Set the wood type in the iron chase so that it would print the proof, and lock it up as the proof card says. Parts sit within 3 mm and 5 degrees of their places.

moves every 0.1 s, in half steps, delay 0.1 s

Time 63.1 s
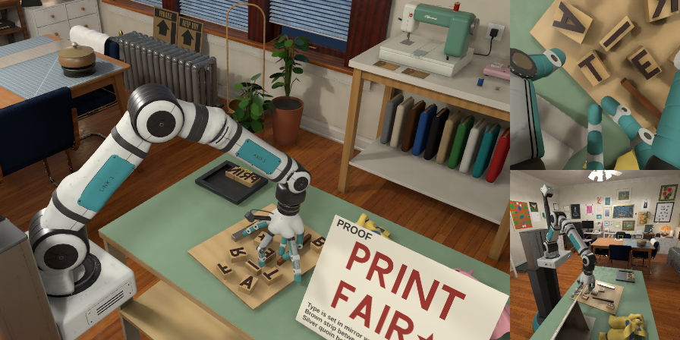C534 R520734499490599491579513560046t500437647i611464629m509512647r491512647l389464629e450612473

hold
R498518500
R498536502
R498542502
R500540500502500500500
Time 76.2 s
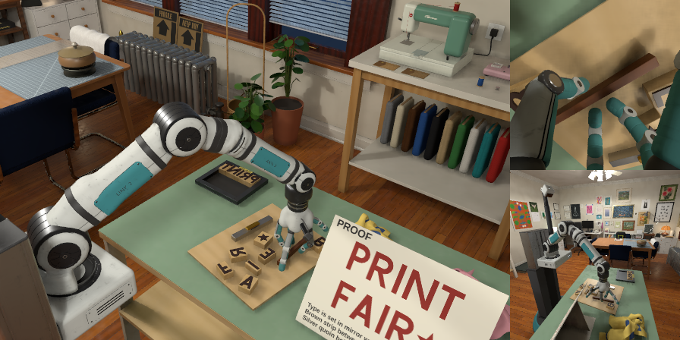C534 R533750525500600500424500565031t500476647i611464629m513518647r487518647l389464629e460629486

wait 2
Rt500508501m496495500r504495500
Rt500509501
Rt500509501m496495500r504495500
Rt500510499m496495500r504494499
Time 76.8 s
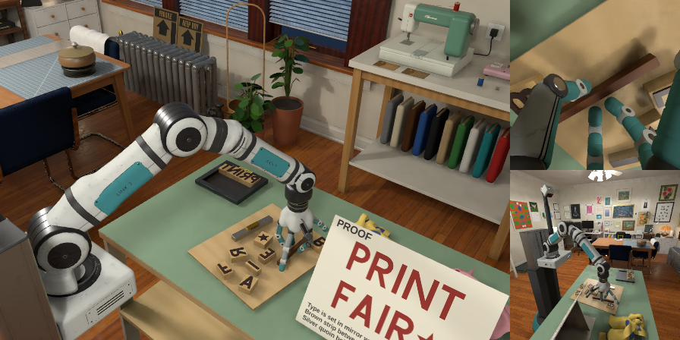C534 R533750525500600500424500565020t500483648i611464629m511515647r490515647l389464629e460628486

Rt500508499m497496500
Rt500507499
Rt500510497m497495499r503495499
Rt500513494m496492497r504493497
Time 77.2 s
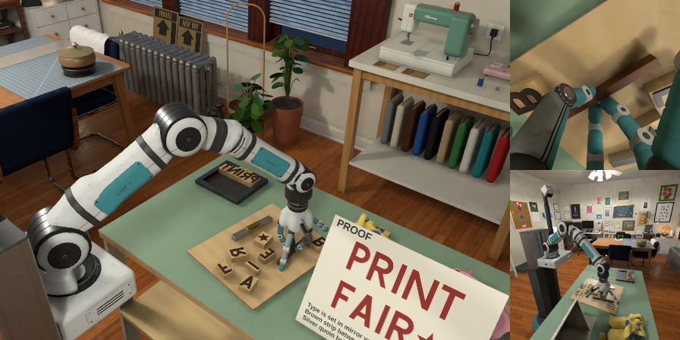C534 R533750525500600500424500565012t500488649i611464629m508513648r492512648l389464629e460628486

Rt500516492m496490496r504490496
Rt500517489m495488493r505488494
Rt500518487m496488494r505487493
Rt500517487m497487493r504487493
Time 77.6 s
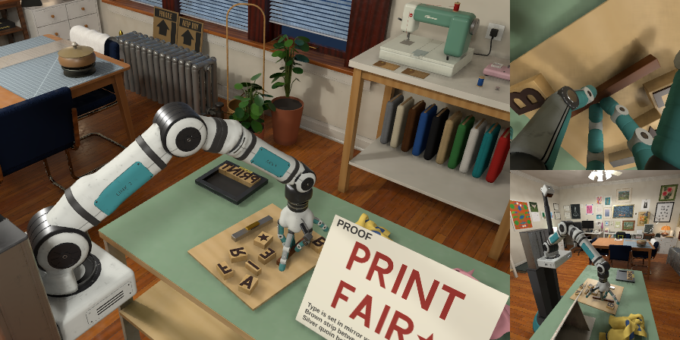C534 R533750525500600500424500565010t500490648i611464629m508512648r492512648l389464629e460628486

R498498498
R498486498
R500472500
R500458500
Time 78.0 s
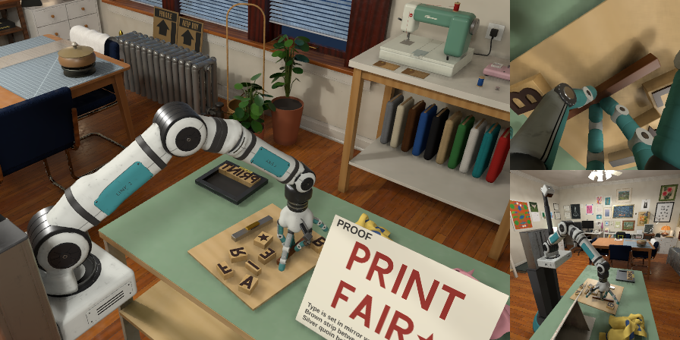C534 R533748525500600500424500565010t500489647i611464629m508512648r493512648l389464629e459627485

R498450500500502500500
R492454514500508500500
R481466532500516500500
R463482564502530500500
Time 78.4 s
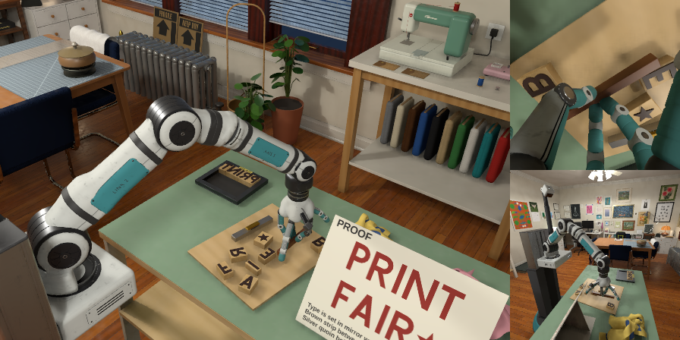C534 R532739528500600500427500568010t500489647i611464629m508512648r493512648l389464629e455623485

R444494592502544502500
R436498603502552502500
R435496601504552501500
R435496601504552501500
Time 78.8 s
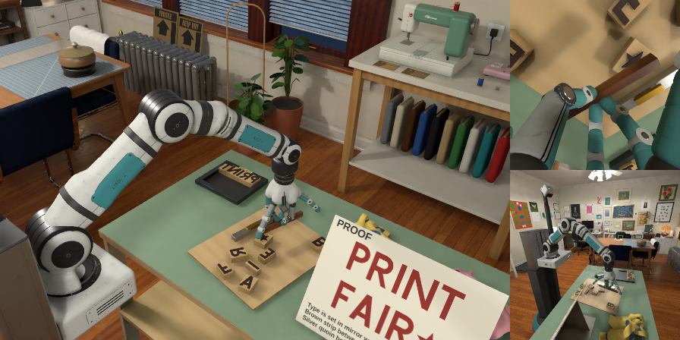C534 R520738547500600501453499588010t500489647i611464629m508512648r493512648l389464629e449623494

R437496601504552501500
R438500603505552503500
R440500605505552503500
R438500605505550503500
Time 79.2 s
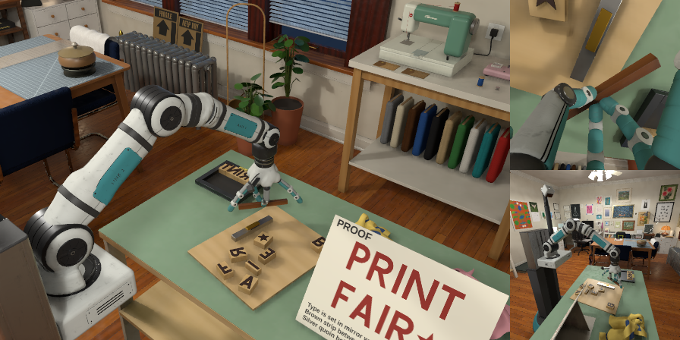C534 R506738570500600504491496599010t500489647i611464629m508512648r493512648l389464629e444627504

R438500603505550503500
R437506601505552503500
R440512603505552503500
R438518603505552503500
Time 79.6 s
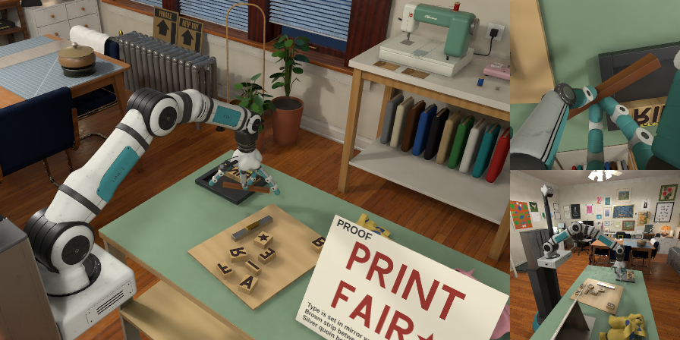C534 R492739593500600506529494595010t500490647i611464629m508512648r493512648l389464629e438635515

R439520599505550503500
R455518573505536503500
R473512542505522503500
R489504516502512502500
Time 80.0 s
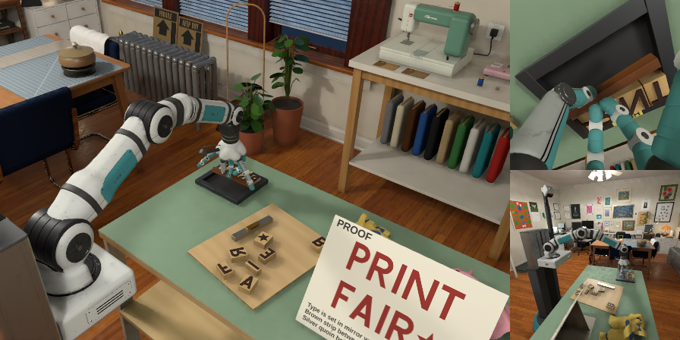C534 R481744612500600508558494581010t500490647i611464629m508512648r493512648l389464629e435646523

hold
hold
R501498496502498500500
hold
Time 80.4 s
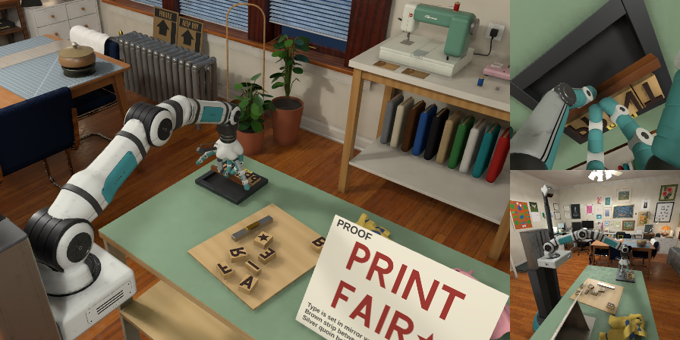C534 R480744614500600509560493579010t500490647i611464629m508512648r493512648l389464629e434646524

hold
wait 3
R501496496
hold
hold
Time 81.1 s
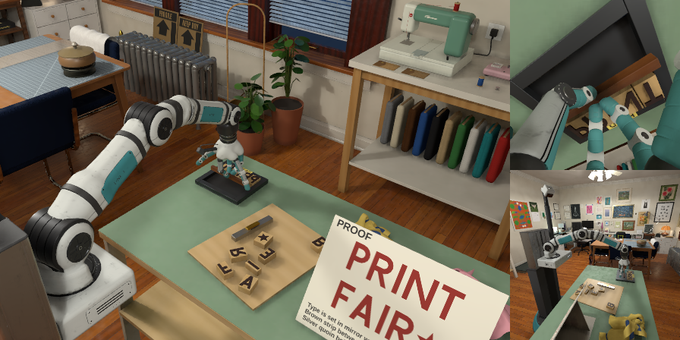C534 R480744613500600509560493580010t500490647i611464629m508512648r493512648l389464629e434646523

hold
R496504499500506498500
R494510501500510498500
R496512501500506500500
R502510498502502502500
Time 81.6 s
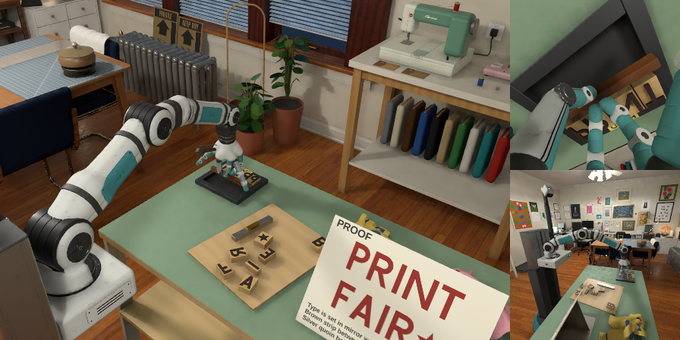C534 R479746614501600509563493577010t500490647i611464629m508512648r493512648l389464629e434647524

R506506491
R508502488
R505504493498500498500
R499508496495500497500
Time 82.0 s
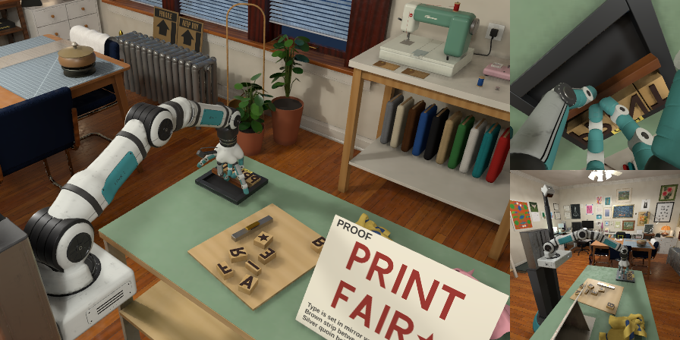C534 R480747613500600510564492577010t500490647i611464629m508512648r493512648l389464629e435647524

R498512498495500495500
R498512498497500494500
R498510498497500496500
R498504498
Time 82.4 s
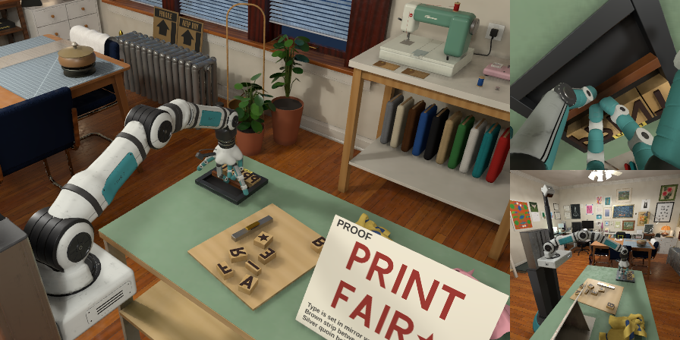C534 R480750613504600506563493577010t500490647i611464629m508512648r493512648l389464629e434650525

R500500498500500498500
R500498498
hold
hold
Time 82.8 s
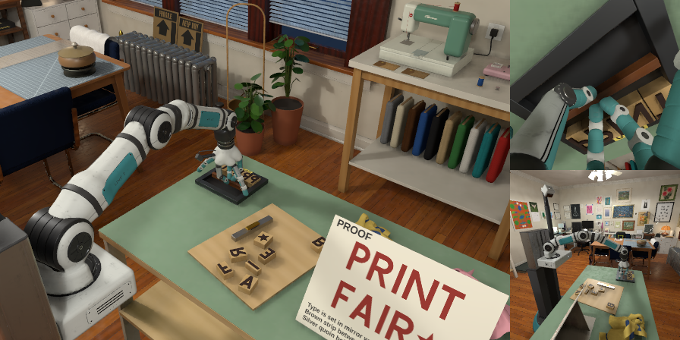C534 R480751613505600506563493577010t500490647i611464629m508512648r493512648l389464629e433650525

Rt500494500m503504500r497504500
Rt500491499m504505500r496505500
Rr496505500
Rt500491499m503505501r497505501
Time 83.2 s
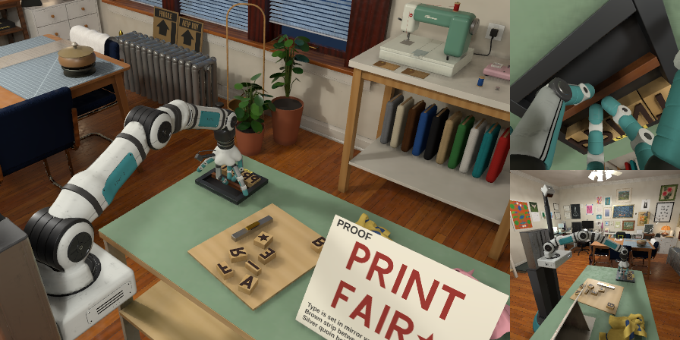C534 R480751613505600506563493577021t500482646i611464629m511515648r490516648l389464629e433650525

Rt500497501m501501500r498501500
Rt500500501m500500499r499500499
Rt500503501
hold
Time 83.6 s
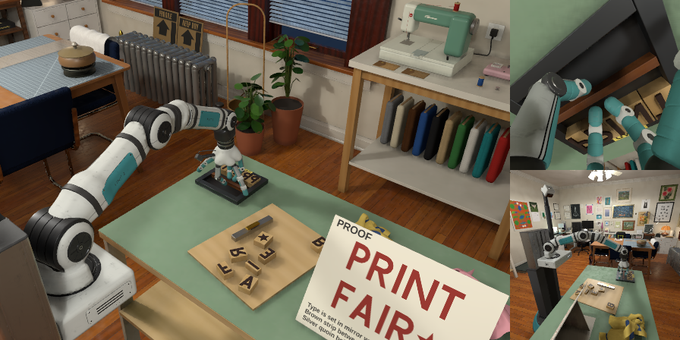C534 R480751613505600506563493577024t500480647i611464629m511516647r488517647l389464629e433650525

hold
hold
R499492496
R499484496
R499480496
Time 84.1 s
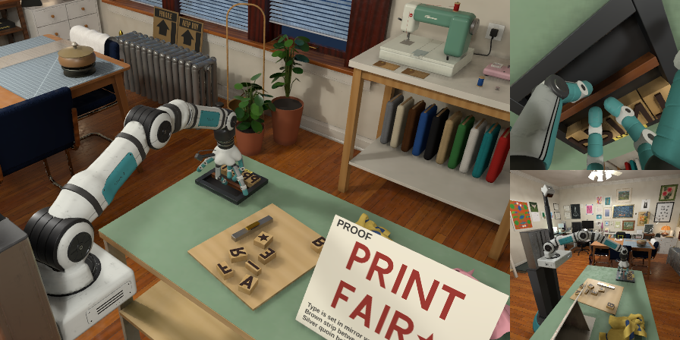C534 R480750613505600506563492577023t500481647i611464629m511516647r488517647l389464629e433649525

R502480498
R507484507495500505500
R513486514490500510500
R510492508491500508500
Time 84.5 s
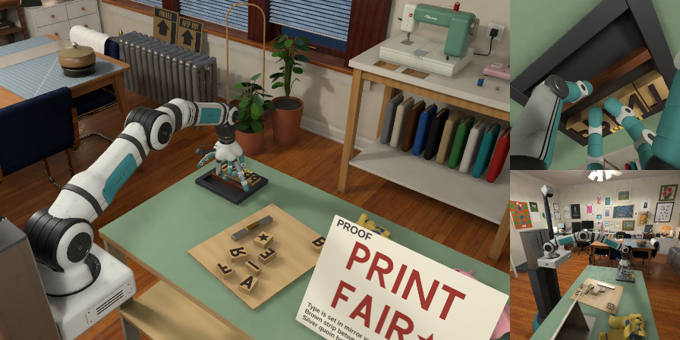C534 R481746615501600502563498577023t500481647i611464629m511516647r488517647l389464629e435655527

hold
hold
R499498496
Rt500496500m504504500r497504500
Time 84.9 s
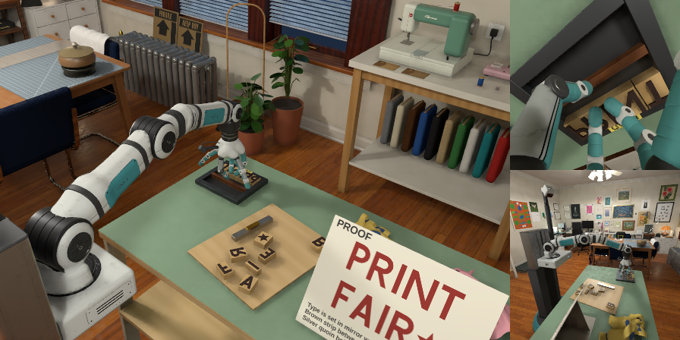C534 R481746615500600500563500577023t500481647i611464629m511516647r488517647l389464629e435658527

Rt500491498m504505500r496505500
Rt500491499
Rt500488500r498502500
Rt500485501
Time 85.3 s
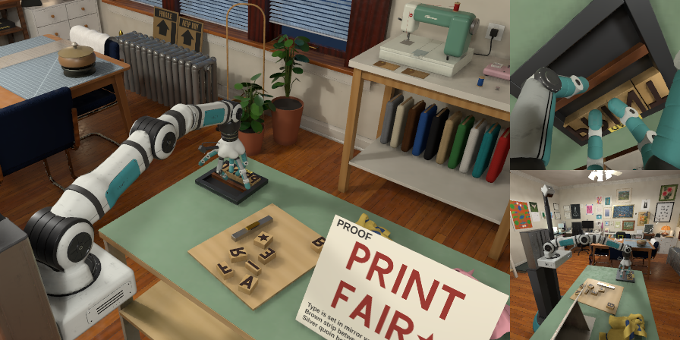C534 R481746615500600500564500577038t500471646i611464629m515521647r485521647l389464629e435658527

Rt500484501
Rt500483501
Rt500488500
hold
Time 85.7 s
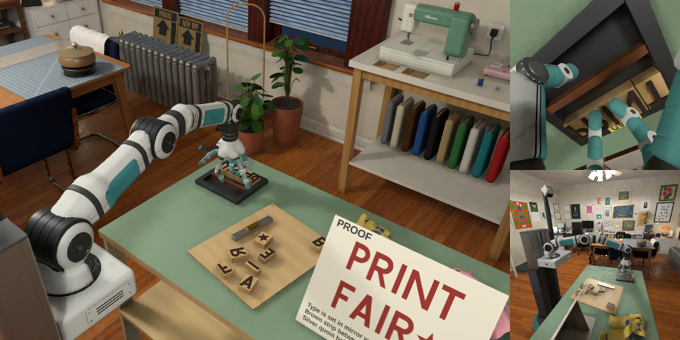C534 R481746615500600500564500577051t500452647i611464629m515521647r485521647l389464629e435658527

hold
hold
R504496501511500492500
R509494504521500482500
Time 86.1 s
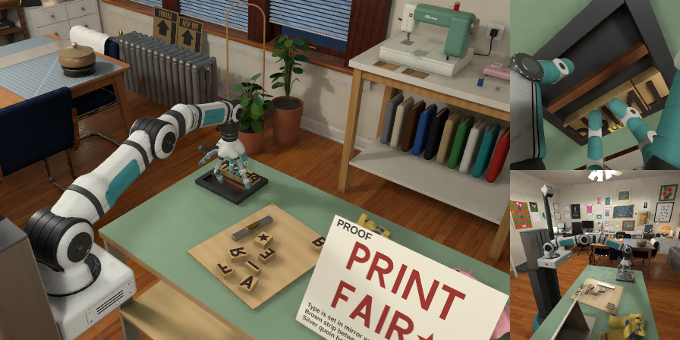C534 R482746616502600503563496577053t500449646i611464629m515521647r485521647l389464629e435655527

R509490506526500477500
R510496508528498477500
R508502509525498479500
R503510504514500489500
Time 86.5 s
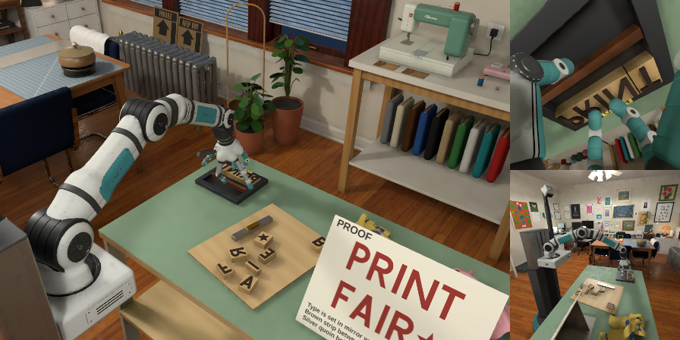C534 R484746619518596522560471574053t500449646i611464629m515521647r485521647l389464629e431641523

R500514500
R502512498
R504504499
R507500503
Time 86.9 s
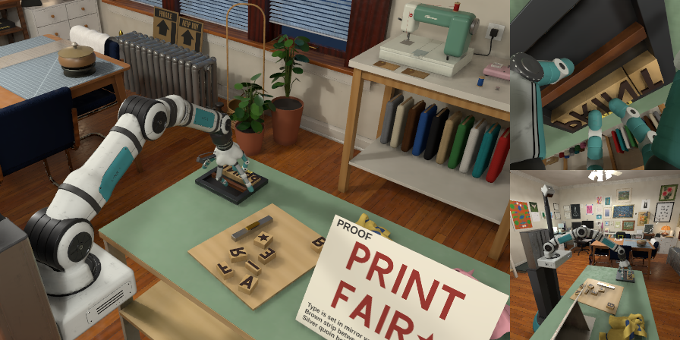C534 R485749619520595524560469574053t500449646i611464629m515521647r485521647l389464629e431642523

R510500508
R513498514
R515498516
R515498516
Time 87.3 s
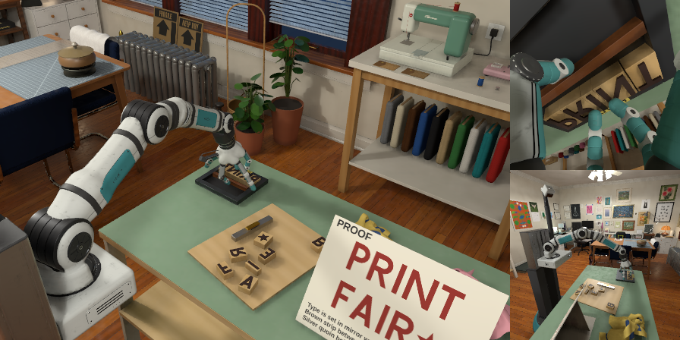C534 R487749622519595524560469574053t500449646i611464629m515521647r485521647l389464629e433646524

R515498514
R512498508
R507496503
R499498496
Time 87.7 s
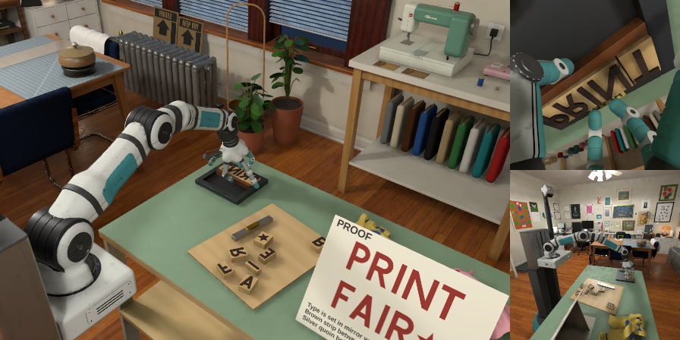C534 R490749625519595524560469574053t500449646i611464629m515521647r485521647l389464629e434651526

R497498492
R497496494
hold
hold
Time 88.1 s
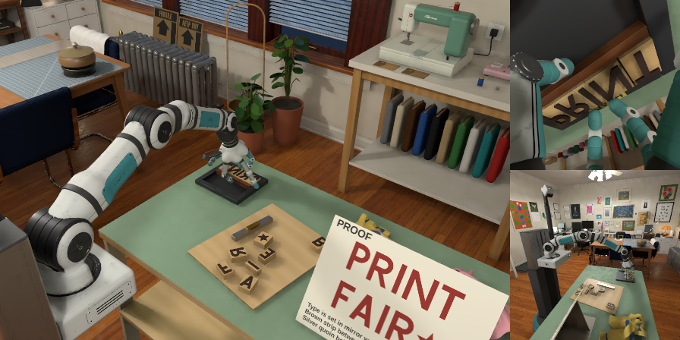C534 R489749624520595524560469574053t500449646i611464629m515521647r485521647l389464629e433650525

hold
R497486492
R494472489
R497456492
R501454494
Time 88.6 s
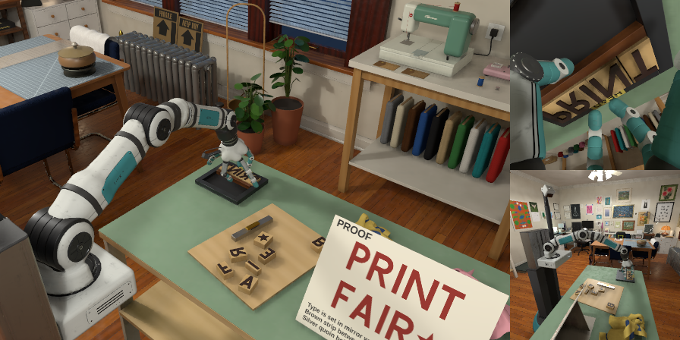C534 R488745623520595524560469574053t500449646i611464629m515521647r485521647l389464629e433645524

R503464483500508502500
R503480463501518506500
R500488425502532512500
R498494389503544516500
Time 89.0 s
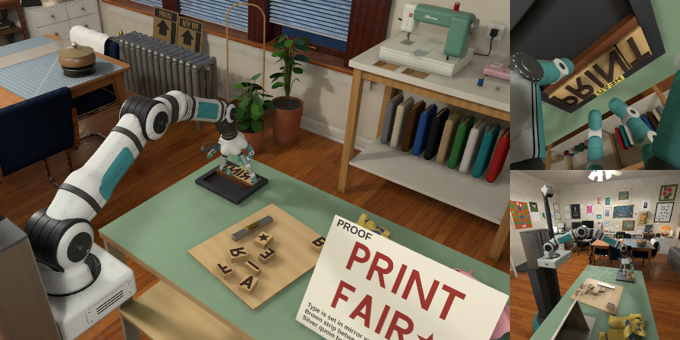C534 R489739618519595523568470567053t500449646i611464629m515521647r485521647l389464629e432636519

R493496371503552518500
R492498367501556518500
R492498369499556518500
R492498369499556516500
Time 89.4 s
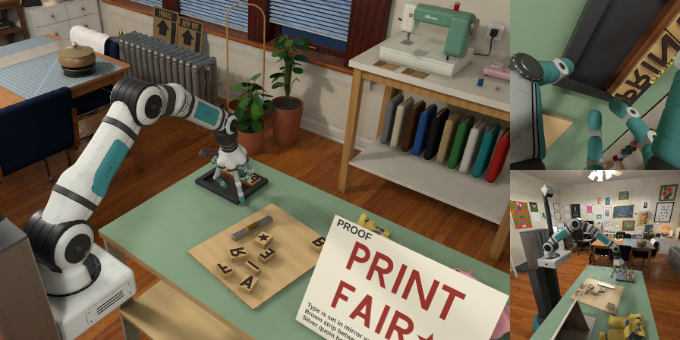C534 R487739590515597519591479535053t500449646i611464629m515521647r485521647l389464629e432619506

R494498369499556516500
R496500367499556514500
R493498365497558515500
R491498365497558515500
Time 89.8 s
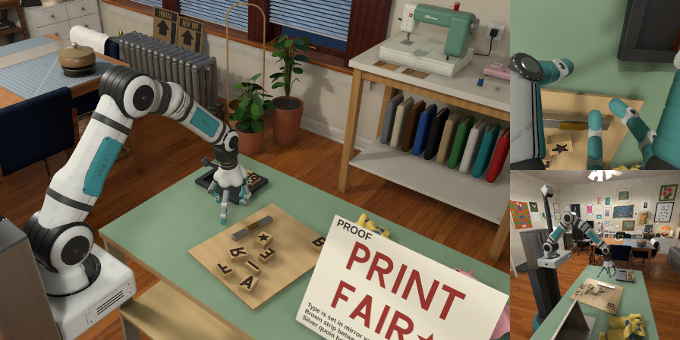C534 R486739561511599513599490493053t500449646i611464629m515521647r485521647l389464629e431608492

R494498367496556513500
R494498367496556511500
R495498365494558509500
R495500365494558509500
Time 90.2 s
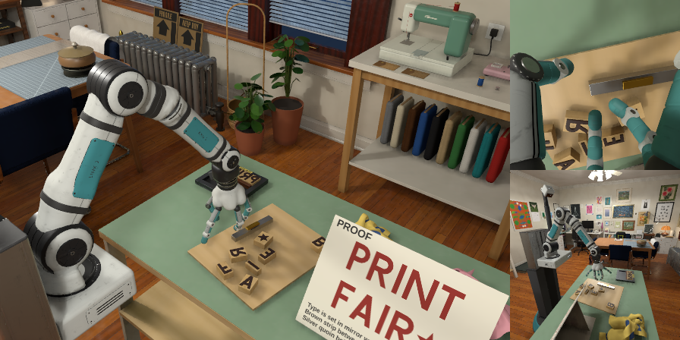C534 R485738532506600508587499451053t500449646i611464629m515521647r485521647l389464629e429601479

R494502367494558509500
R493504371492556510500
R494508399493544507500
R496512436494528503500
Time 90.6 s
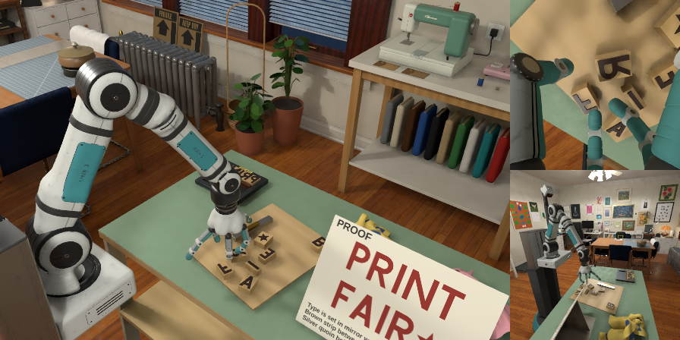C534 R483739504501600502559501420053t500449646i611464629m515521647r485521647l389464629e428598469

R498508468496514501500
R500502488
hold
hold
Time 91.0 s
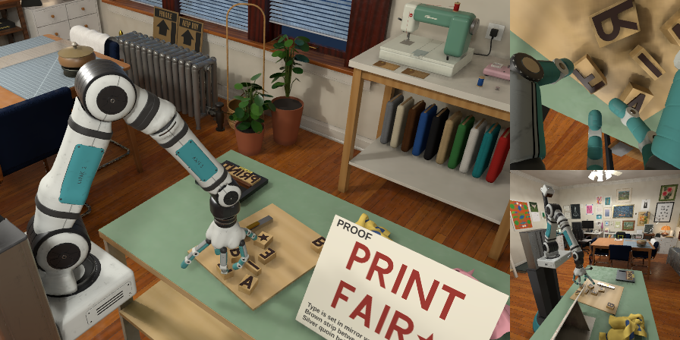C534 R483741498500600500552500414053t500449646i611464629m515521647r485521647l389464629e428598468

hold
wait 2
R498500500
hold
R500500498
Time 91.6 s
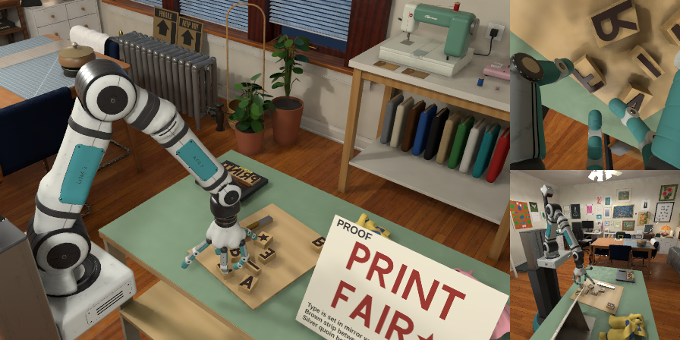C534 R483741498500600500552500414053t500449646i611464629m515521647r485521647l389464629e428598469

hold
hold
R500508500
R500520502
R500526502
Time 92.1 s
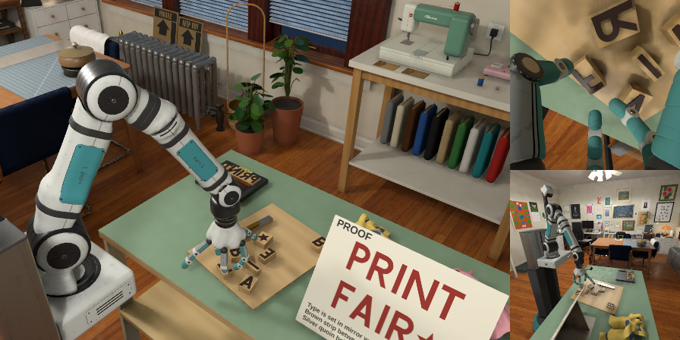C534 R483743498500600500552500414053t500449646i611464629m515521647r485521647l389464629e430599470

R500526500
R500520498
R500514498
hold
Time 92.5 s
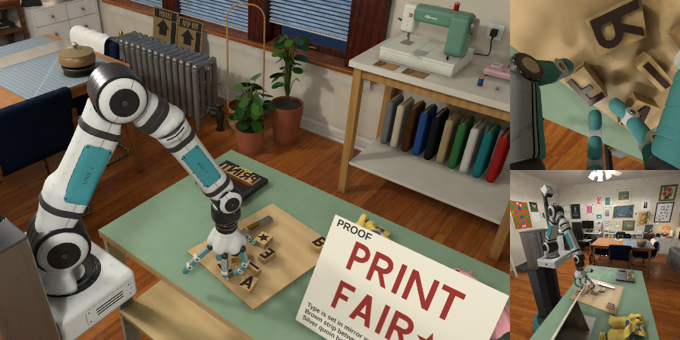C534 R483748499500600500552500414053t500449646i611464629m515521647r485521647l389464629e434601472

hold
hold
R498484498
R498470498
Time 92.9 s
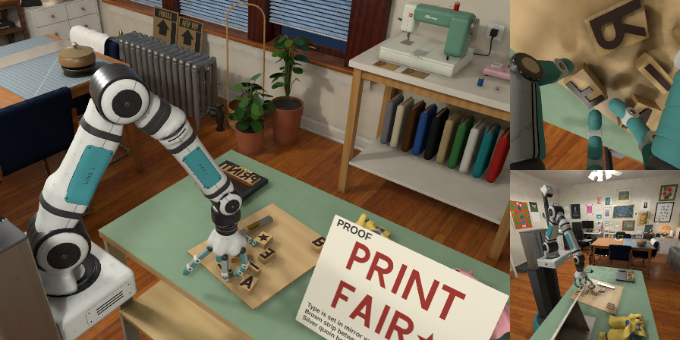C534 R483748499500600500552500414053t500449646i611464629m515521647r485521647l389464629e433600471

R500464500
R500468500
R500480500
hold
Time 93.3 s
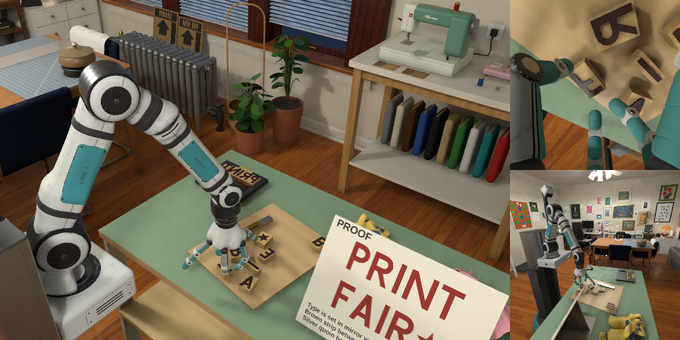C534 R483741499500600500552500414053t500449646i611464629m515521647r485521647l389464629e429598469

R500498498
hold
hold
R497508496
R497520494
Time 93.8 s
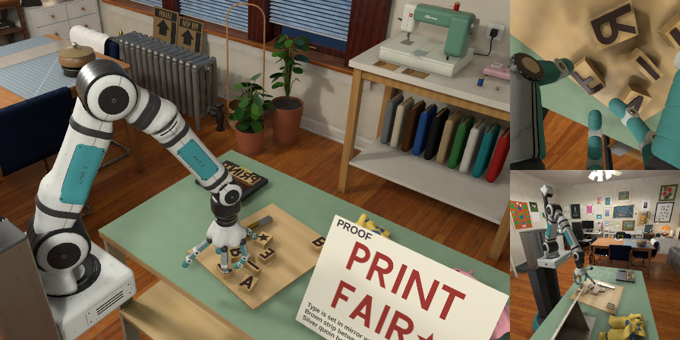C534 R483741499500600500552500414053t500449646i611464629m515521647r485521647l389464629e429598469

R499526496
R500528498
R500522498
R500514498500500500500
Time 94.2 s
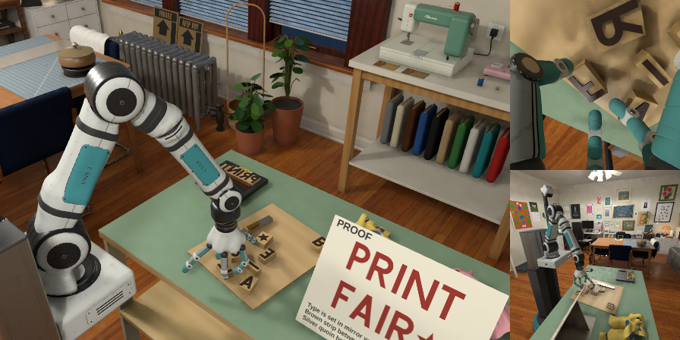C534 R483747499500600500552500414053t500449646i611464629m515521647r485521647l389464629e433601471

R500506498
hold
hold
R498484498
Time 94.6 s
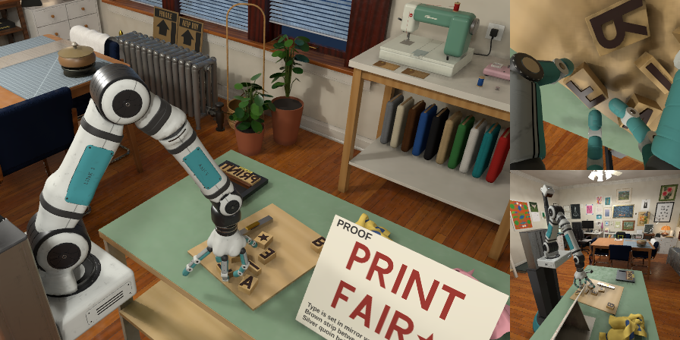C534 R483749499500600500552500414053t500449646i611464629m515521647r485521647l389464629e434601472

R498470498
R498462498
R500466498
R500478500
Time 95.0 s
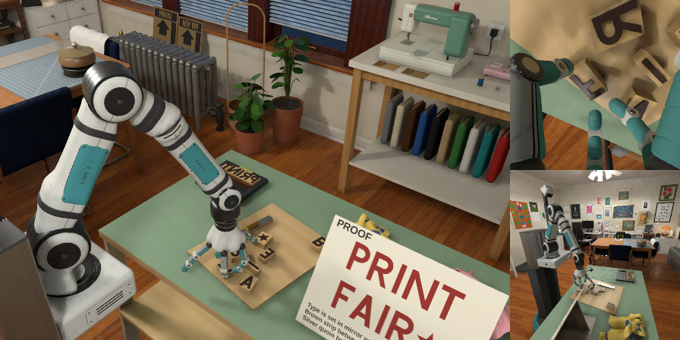C534 R483743498500600500552500414053t500449646i611464629m515521647r485521647l389464629e429598469

hold
hold
hold
R497510496
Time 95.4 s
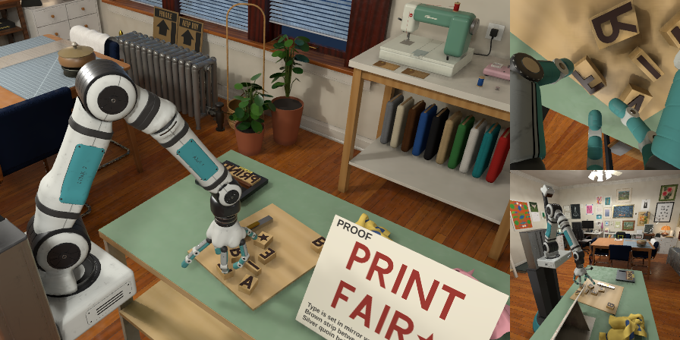C534 R483741499500600500552500414053t500449646i611464629m515521647r485521647l389464629e429598469

R497522496
R500526498
R500526500
R500520500
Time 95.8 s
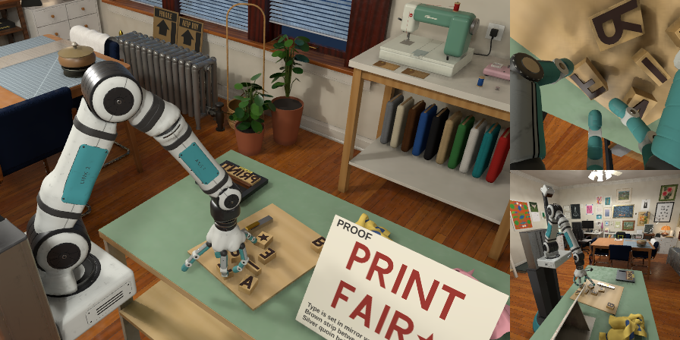C534 R483746499500600500552500414053t500449646i611464629m515521647r485521647l389464629e432600471

R500514498
R500506498
hold
hold
